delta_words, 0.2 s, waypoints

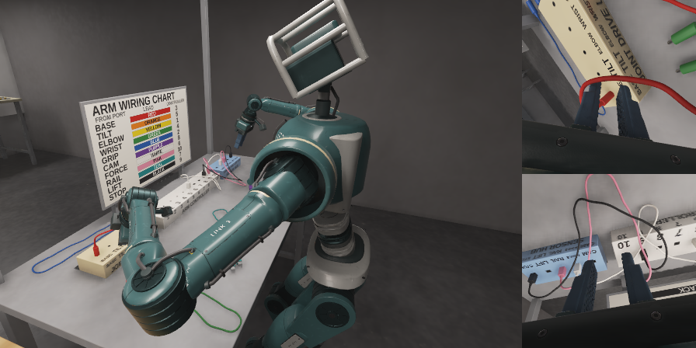R -92 385 1266, -33 94 11, -33 0 -94, 30. L -372 482 666, -49 77 40, 21 55 -81, 20. Base. Camera 598, 1 39 92, 100 -3 0

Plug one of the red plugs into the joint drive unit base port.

R right 0 tipaway 0 L right 7 down 2 away 19 tipaway 10 ccw 9 tipright 12 B500500500
